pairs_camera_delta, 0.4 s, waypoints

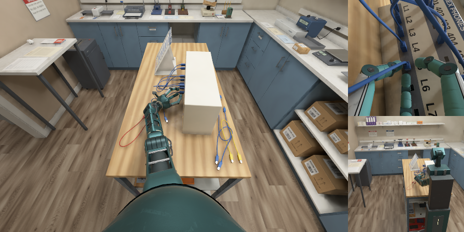R 25 -142 874, 76 -51 40, 43 -6 -90, 26, tips 0 -16 153, 24 14 152, -17 10 152. Base. Head 0 50. Camera 641, 0 -64 -77

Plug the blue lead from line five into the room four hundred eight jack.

position x=-18 y=+47 z=-63 rotation rx=+0.1 ry=+0.1 rz=-0.1 grip=-1 index index_x=+0 index_y=+0 index_z=+0 middle middle_x=+0 middle_y=+0 middle_z=+0 | base forward=+0 left=+0 turn_left=+0.0
